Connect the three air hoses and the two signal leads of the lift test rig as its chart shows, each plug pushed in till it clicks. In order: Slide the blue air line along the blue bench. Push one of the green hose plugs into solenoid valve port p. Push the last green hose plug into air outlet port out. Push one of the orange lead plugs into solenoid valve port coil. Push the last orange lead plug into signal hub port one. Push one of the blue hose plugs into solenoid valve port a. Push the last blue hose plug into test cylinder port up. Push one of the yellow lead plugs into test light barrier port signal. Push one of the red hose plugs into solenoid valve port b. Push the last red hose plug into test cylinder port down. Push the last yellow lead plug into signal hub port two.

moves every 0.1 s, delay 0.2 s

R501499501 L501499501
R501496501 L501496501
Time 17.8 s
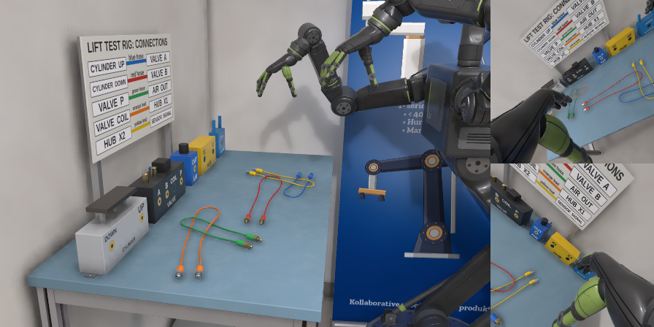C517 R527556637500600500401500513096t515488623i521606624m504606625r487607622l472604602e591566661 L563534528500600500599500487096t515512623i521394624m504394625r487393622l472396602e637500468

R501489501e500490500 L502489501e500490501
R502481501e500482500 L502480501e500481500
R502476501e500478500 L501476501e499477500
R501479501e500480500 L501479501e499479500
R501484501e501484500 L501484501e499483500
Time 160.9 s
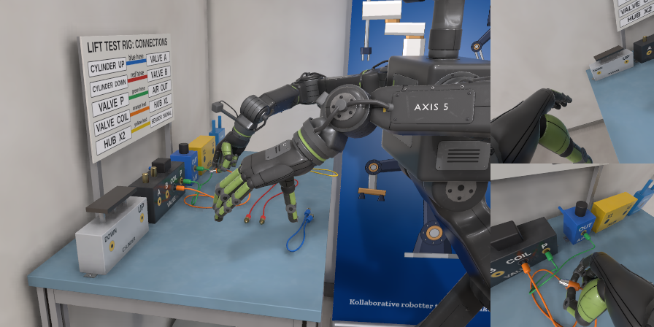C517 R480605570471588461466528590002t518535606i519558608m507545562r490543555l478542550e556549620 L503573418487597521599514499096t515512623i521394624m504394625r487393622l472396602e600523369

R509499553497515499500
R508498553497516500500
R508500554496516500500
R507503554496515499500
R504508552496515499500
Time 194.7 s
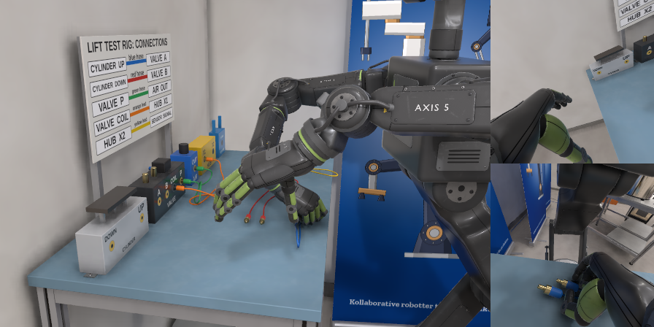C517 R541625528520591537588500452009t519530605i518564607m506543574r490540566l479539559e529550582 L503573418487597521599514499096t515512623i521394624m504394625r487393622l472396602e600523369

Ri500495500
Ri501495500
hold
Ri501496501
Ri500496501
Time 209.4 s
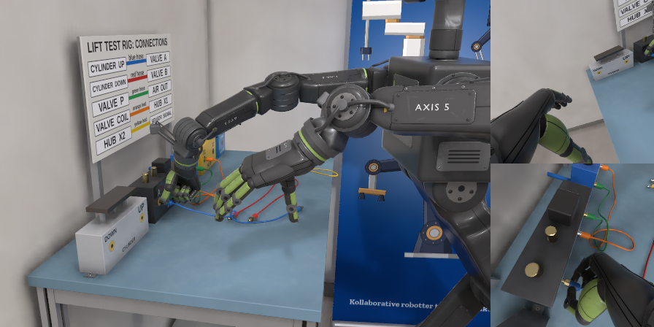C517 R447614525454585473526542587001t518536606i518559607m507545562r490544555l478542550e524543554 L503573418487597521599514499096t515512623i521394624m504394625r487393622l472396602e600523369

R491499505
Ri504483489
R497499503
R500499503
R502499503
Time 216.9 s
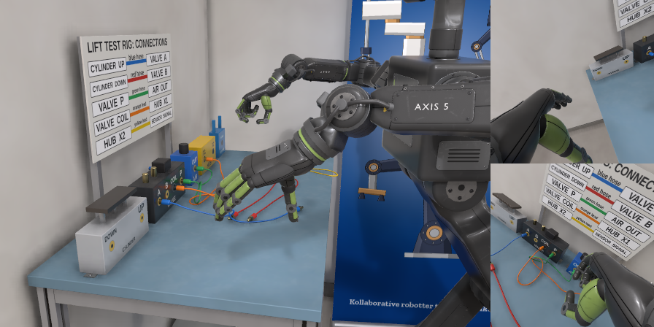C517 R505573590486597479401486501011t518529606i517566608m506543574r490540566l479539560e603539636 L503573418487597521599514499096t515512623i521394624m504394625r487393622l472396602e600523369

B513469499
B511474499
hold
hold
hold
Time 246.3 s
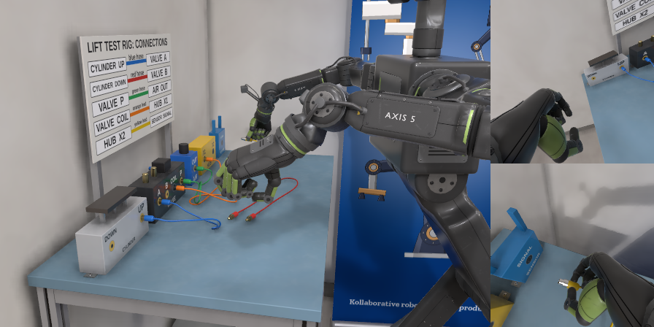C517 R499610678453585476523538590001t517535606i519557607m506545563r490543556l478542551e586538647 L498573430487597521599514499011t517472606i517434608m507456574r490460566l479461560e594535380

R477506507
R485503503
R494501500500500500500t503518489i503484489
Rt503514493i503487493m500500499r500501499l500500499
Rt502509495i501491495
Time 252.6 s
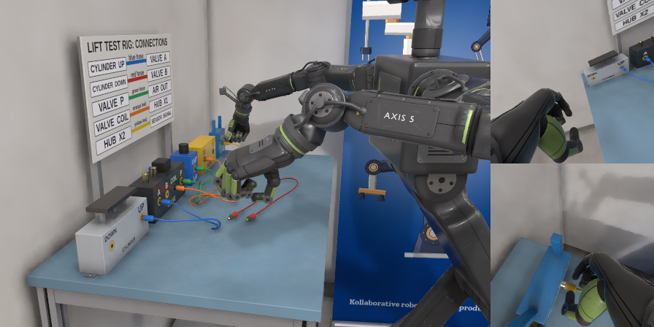C517 R483611686454584472522542588011t517528606i518566608m506543574r490541564l478540558e566541641 L497573430487597521599514499011t517472606i517434608m507456574r490460566l479461560e594535380

R517482504502500499500
R510489501
hold
hold
hold
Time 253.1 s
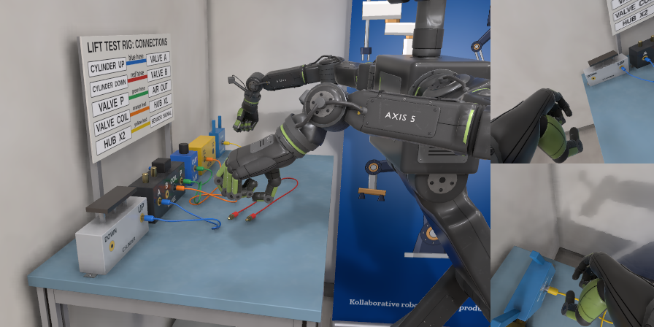C517 R491601688454585474523539589011t517529606i518566608m506544574r490541565l479539559e576537645 L498573430487597521599514499011t517472606i517434608m507456574r490460566l479461560e594535380

R502499490500498500500
R503498479501495500500t500503499i500497499m500500499l500500499
R504498466503493500500t500499500i499500500m500500501l500500501
R503499455503491500500t500502499i500497499m500500499l500500499
R501500449503490500500t500499500i500500501m500500501l500500501
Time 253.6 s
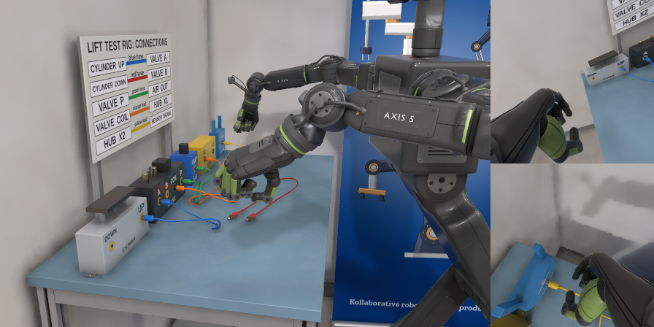C517 R491601684455585473520539590011t517529606i518565608m506544574r490541565l479539559e579537646 L497573430487597521599514499011t517472606i517434608m507456574r490460566l479461560e594535380

R500500447503489500500
R499500447504488500500
R498500447504488501500e501497500 Le500501500
R497501447503489501500
R496500447503489501500
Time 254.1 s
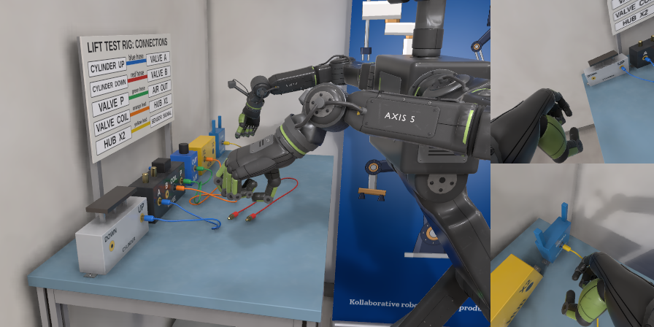C517 R492602655461588471500531595010t517529606i518565608m506543574r490541566l478539560e586537647 L498573430487597521599514499011t517472606i517434608m507456574r490460566l479461560e594535380

R496501447503489500500
R497501447503489501500
R498501447503489501500
R501500447503489501500
R503500447503488501500e482495494
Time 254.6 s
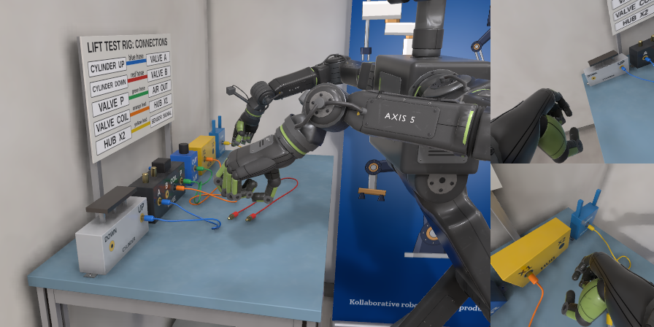C517 R489602629465589470482526595010t517529606i518565608m506543574r490541566l478539560e581536646 L498573430487597521599514499011t517472606i517434608m507456574r490460566l479461560e594535380

R505500448503488502500
R507500449503489502500
R510502449503489502500
R511501449503489502500
R513501449503489502500
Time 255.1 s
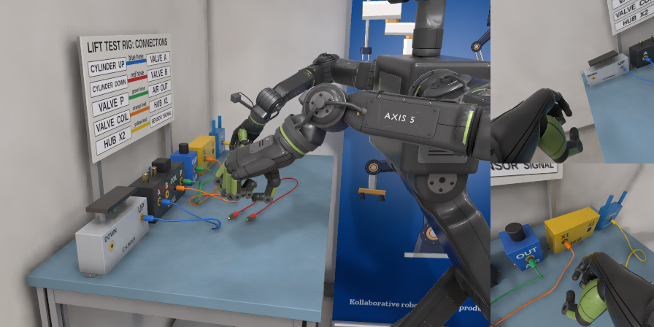C517 R491603601469590469462519591010t517529606i518565608m506543574r490541566l478539560e570535643 L498574430487597521599514499011t517472606i517434608m507456574r490460566l479461560e594535380

R515501449502489502500e471499484
R517500450502489502500
R517499452502490502500
R517500452502490502500
R517501452502489503500
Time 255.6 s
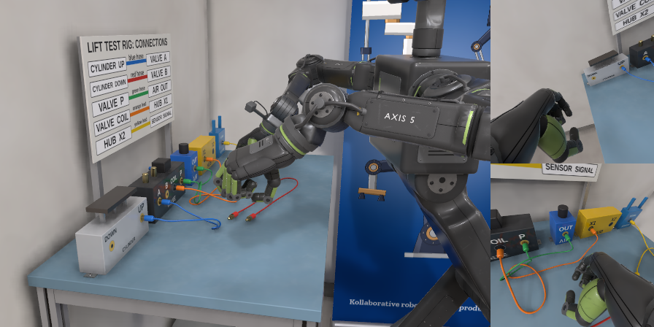C517 R499604571473591468442511581010t517529606i518565608m506543574r490541566l478539560e551536632 L498574430487597521599514499011t517472606i517434608m507456574r490460566l479461560e594535380

R517501451502489503500e465506464
R516503451502489503500e465504461
R514506453502489503500e469509459
R508515459502489503500e476515463
R503522467502490503500
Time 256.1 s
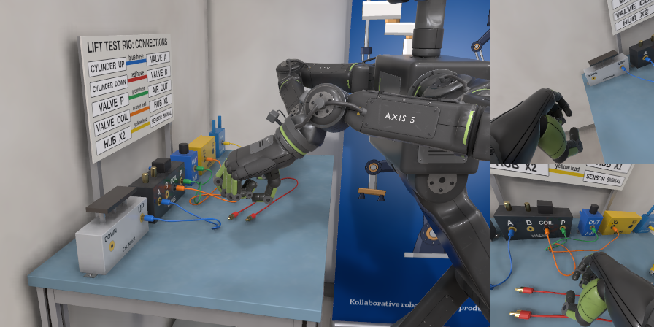C517 R506605547474591466429506570010t517529606i518565608m506543574r490541566l478539560e536539618 L498574430487597521599514499011t517472606i517434608m507456574r490460566l479461560e594535380

R499524478501492502500
R497520488500495501500
R498511496500497501500
hold
hold
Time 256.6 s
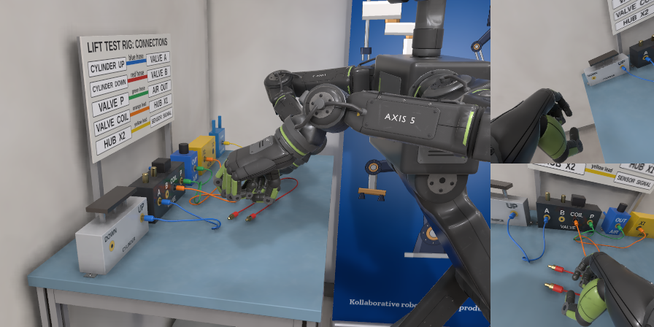C517 R507616531476591465418500557010t517529606i518565608m506543574r490541566l478539560e528547603 L498574429487597521599514499011t517472606i517434608m507456574r490460566l479461560e594535380

hold
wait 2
R500499502
hold
R501500502
hold
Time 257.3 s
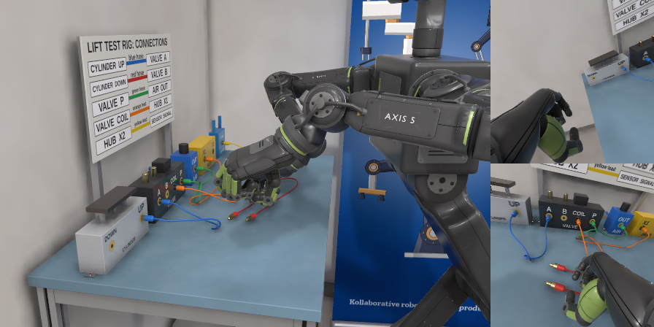C517 R507616531476591465418500557010t517529606i518565608m506543574r490541566l478539560e528547603 L498574429487597521599514499011t517472606i517434608m507456574r490460566l479461560e594535380

hold
hold
R498504496500499500500
R495509490500498500500
R493513488500497500500
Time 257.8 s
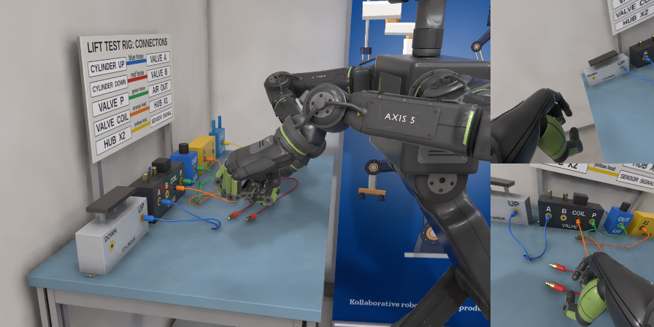C517 R506617530476591465417500556010t517529606i518565608m506543574r490541566l478539560e528548603 L498574429487597521599514499011t517472606i517434608m507456574r490460566l479461560e594535380

R494515489
R496515494500499500500
R499514498
R501508500
R502504501t500500501
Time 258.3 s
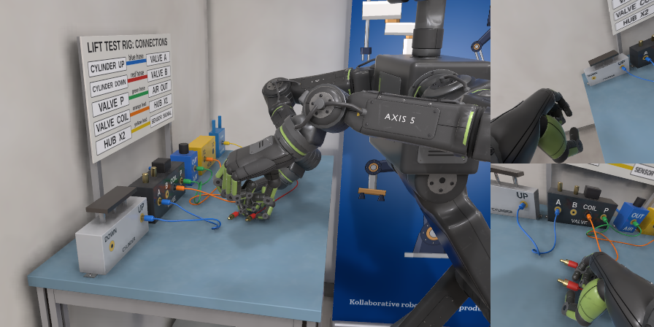C517 R503625526477591465416500554010t517529606i518564607m506543574r490541566l478539560e527552598 L498574429487597521599514499011t517472606i517434608m507456574r490460566l479461560e594535380

hold
hold
hold
Rt500504501i500496501
hold
Ri500495500
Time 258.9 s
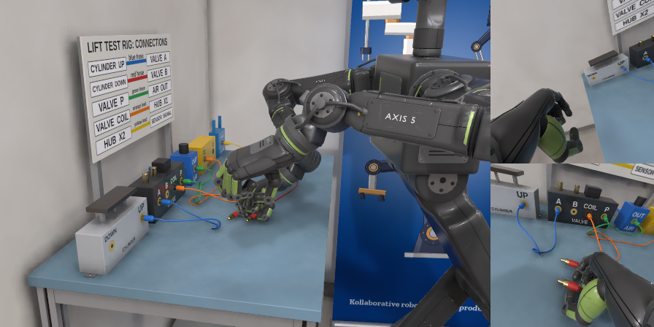C517 R503625525477591465416500554009t518530606i518564607m506544574r490541566l478539560e527552598 L498574429487597521599514499011t517472606i517434608m507456574r490460566l479461560e594535380

Rt499503500i500495500
hold
Rt499498500i500500501
R502501501t499500499i500499499m500500499r500500499l500500498
R502496501t500503498i501497498m500500497r500500497l501500497
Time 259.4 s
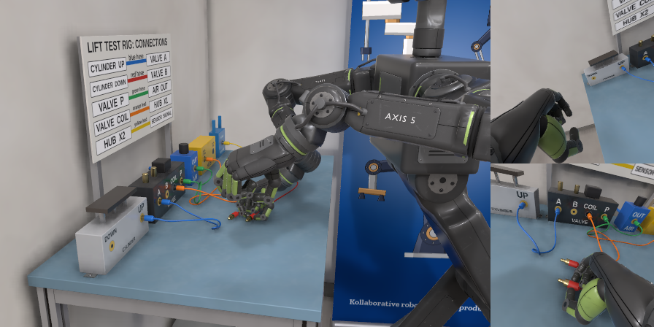C517 R503625525477591465416500554003t518533606i518559607m506544574r490541566l478539560e527552598 L498574429487597521599514499011t517472606i517434608m507456574r490460566l479461560e594535380

R502489501
R501484500i500496499m500500497r500500497l501501497
R501483501t500501500i500498500m500500497r500500497
R501484501m500500497l500500498
R501488501m500500497r500501498l500501498
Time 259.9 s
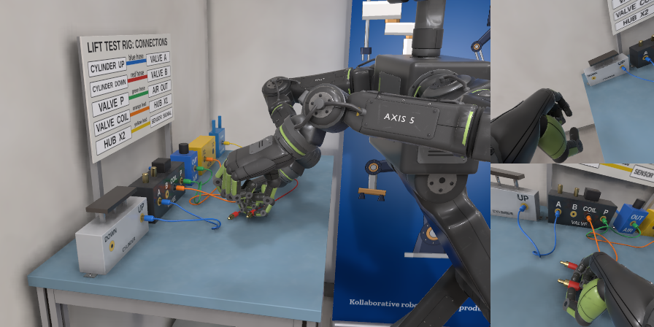C517 R503621525477591465416500554002t518534605i518559607m506544571r490541562l479539556e526549599 L498574429487597521599514499011t517472606i517434608m507456574r490460566l479461560e594535380

hold
hold
hold
Rt500503499i500496498
R501498501t500506497i501493496m500500499r500500499
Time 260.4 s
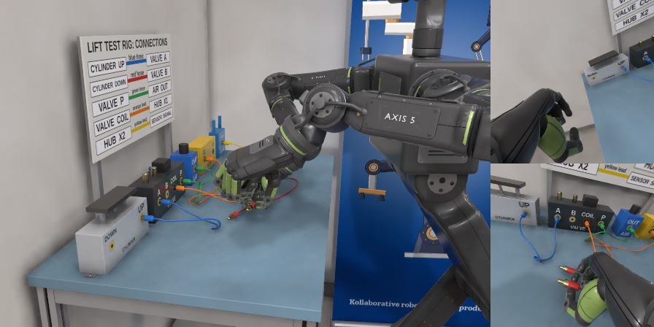C517 R503617525477591465416500554002t518534606i518559608m506544567r490542560l479541554e526548599 L498574429487597521599514499011t517472606i517434608m507456574r490460566l479461560e594535380

R498496502500503500500t501508496i502491495m500501498r500501498l500500498
R494492503499507500500t501509496i502491496m500500497
R491488504499512500500m500500497r499501498l500501498
R488485504500515499500m500501498r499501498
R486484505500517499500m500501498l500501499
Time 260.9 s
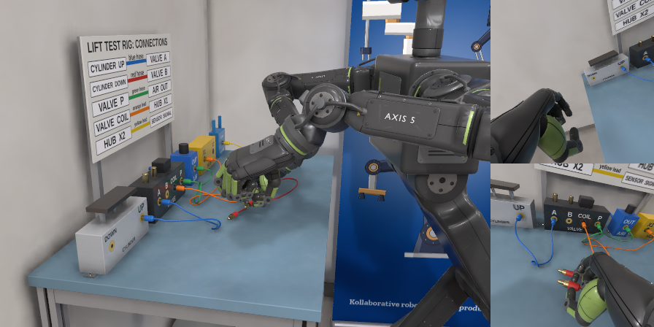C517 R501614526474591466422501562001t518534606i519557607m506544565r490542558l478541552e526547598 L498574429487597521599514499011t517472606i517434608m507456574r490460566l479461560e594535380

R486483505499518499500
R485486505499519499500e495495487
R484489505499519499500e494490484
R483493505499518499500e494488482
R482496505499518500500
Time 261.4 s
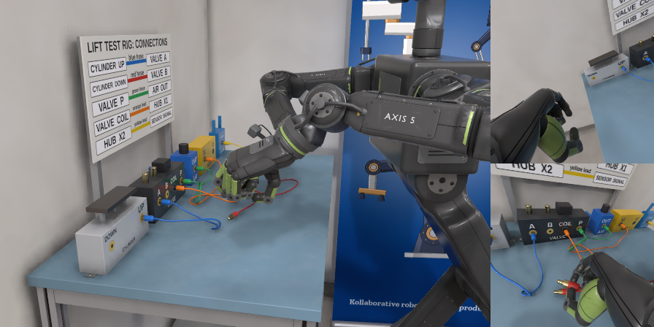C517 R493607529467591474443503582002t518534606i519557607m506545563r490543556l478542551e524545594 L498574429487597521599514499011t517472606i517434608m507456574r490460566l479461560e594535380

R481500506499518500500
R480504507499518499500e497502485
R479505506499518499500e496495482
R479505506499518500500
R479505506499519500500
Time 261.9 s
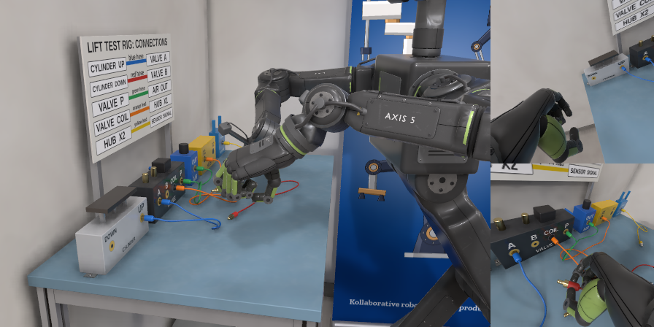C517 R482608532462591485474505596002t518534606i519557607m506545563r490543556l478542551e522543586 L498573429487597521599514499011t517472606i517434608m507456574r490460566l479461560e594535380

R479503506499519500500
R479504506499518500500t502509495r500500499
R479505506499518500500
R476506507499516500500t502512494i501490495
R472506507499513501500t502513493i501488493
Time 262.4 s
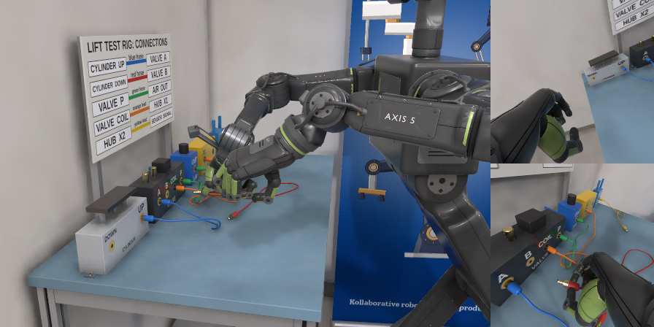C517 R469611535459591498512507599002t519534606i519557607m506545563r490543556l478542551e520546574 L498574429487597521599514499011t517472606i517434608m507456574r490460566l479461560e594535380

R473505507499509501500t502515492i502487492
R478504506499505501500t502517490i501484490
R488501504t503519488i498483488
R497499502t504518489i501484489
Rt504516491i502486491
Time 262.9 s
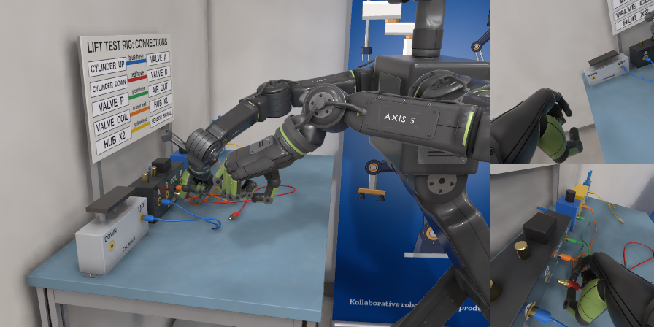C517 R456614538459591503527509596001t518535606i520557607m506545563r490543556l478542551e521549564 L497574429487597521599514499011t517472606i517434608m507456574r490460566l479461560e594535380

Rt502511494i501490494m500501499r500501499l500500499
Rt501508496i501493496
hold
hold
hold
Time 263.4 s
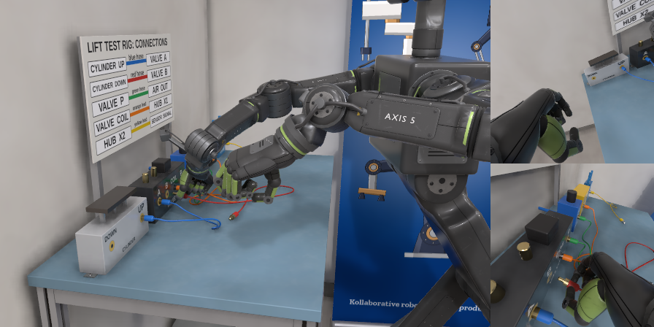C517 R456614538458591503526509596002t520535606i518558607m506546562r490544555l478542550e520549564 L498574429487597521599514499011t517472606i517434608m507456574r490460566l479461560e594535380

hold
R501499501
R500499501500500499500
R500499501499499498500
R500499501499498498500
R499498502499498498500
R499498502500498498500
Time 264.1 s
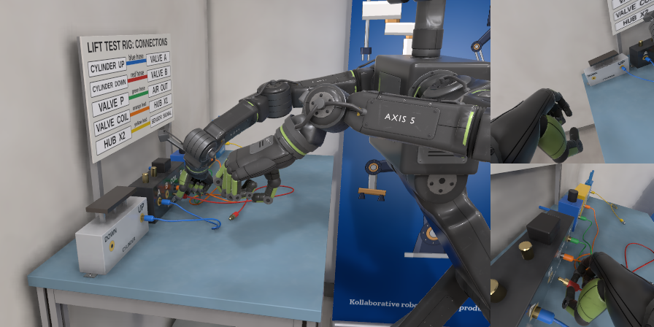C517 R456614538460592502525509596002t520535606i518558607m506546562r490544555l478542550e521549564 L498574429487597521599514499011t517472606i517434608m507456574r490460566l479461560e594535380

R499499502500498498500
R499499501499498498500
R499499501499497498500
R499499502499497498500
R500499502500498497500
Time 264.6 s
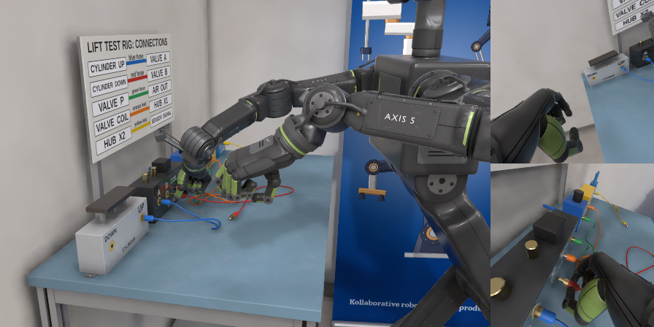C517 R455614538464593500522509597002t520535606i518558607m506546562r490544555l478542550e520549563 L498574429487597521599514499011t517472606i517434608m507456574r490460566l479461560e594535380

R499498502500499498500
R497499502500499499500
R496499502e502506495
R497499502e502507495
R497499502
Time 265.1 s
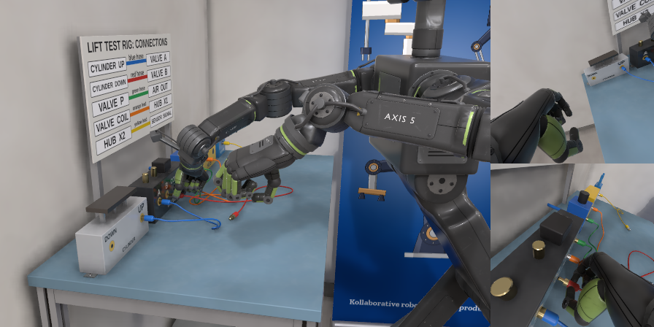C517 R453614539467594499519508598002t520535606i518558607m506546562r490544555l478542550e521549562 L498574429487597521599514499011t517472606i517434608m507456574r490460566l479461560e594535380

R497499502
R498499502
Rt500509496i502491495m500499501r500500501l501500501
Rt500511495i502489494
Rt501513493i503487492
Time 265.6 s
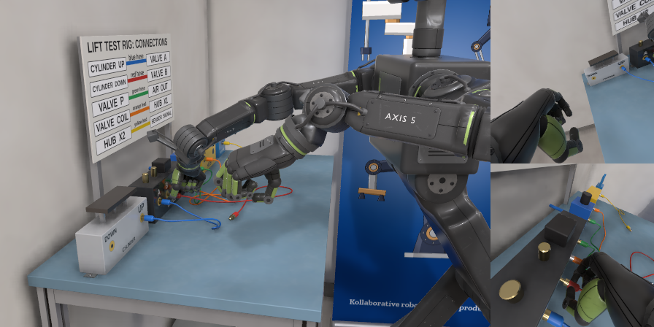C517 R452614539467594499519508598002t519535605i518558607m506546562r490544555l478542550e521551560 L498574429487597521599514499011t517472606i517434608m507456574r490460566l479461560e594535380

Rt501515492i503485491
Rt502517491i504484490
Rt502519489i504482488
hold
Rt502519489i504481488
R498499502
R495499503
R494499503
